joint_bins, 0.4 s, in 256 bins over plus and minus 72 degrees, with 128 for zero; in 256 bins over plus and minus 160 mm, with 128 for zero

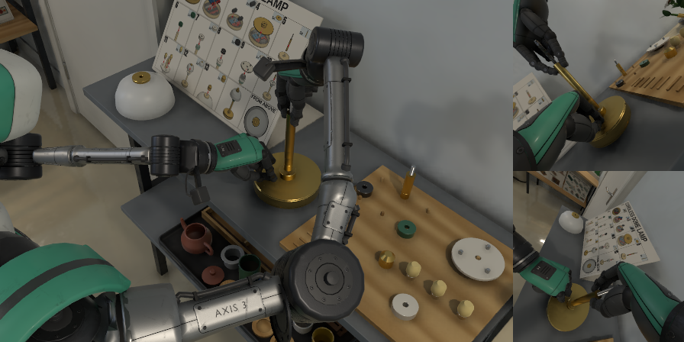R joints 90 35 -54 79 87 -83 -19, 602 -114 170, 0 -1 -100, 51 86 -1, 9, tips 15 34 125, 23 58 125, 6 58 125, -10 43 56, -22 42 51. L joints 55 20 -62 106 3 -57 49, 562 -94 22, 45 -24 -86, -77 40 -51, 0, tips 11 -51 119, 17 -57 127, 7 -44 69, -10 -42 61, -21 -40 56. Torso joints 197. Base. Camera -13 -540 770, 55 45 -71, 64 -77 1

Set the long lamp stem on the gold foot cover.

133 132 115 153 86 122 221 0 128 128 128 128 128 128 128 128 128 128 128 128 128 128 128 128 128 128 128 128 128 128 1 128 128 128 128 128 128 128 128 128 128 128 128 128 128 128 128 128 128 128
